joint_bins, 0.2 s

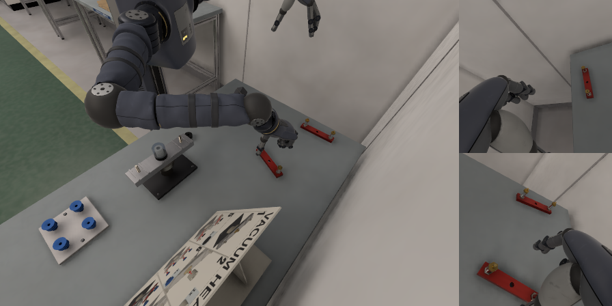R joints 83 76 -85 96 103 -54 -27, 537 -379 86, 0 0 -100, 76 65 0, 94, tips 15 -7 124, 23 100 126, 6 103 126, -10 40 66, -22 39 60. L joints 111 4 -79 85 -107 99 -102, 523 -84 313, 0 0 -100, -100 0 0, 96, tips 15 12 123, 21 -106 124, 4 -106 125, -13 -107 122, -28 -104 102. Torso joints 621. Base. Camera 487 -830 587, -12 61 -78, 97 23 3

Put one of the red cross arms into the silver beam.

125 128 127 128 128 131 127 195 128 131 128 128 126 128 128 124 128 128 128 128 128 128 128 128 128 128 128 128 128 128 255 128 128 128 128 128 128 128 128 128 128 128 128 128 128 128 128 128 128 128
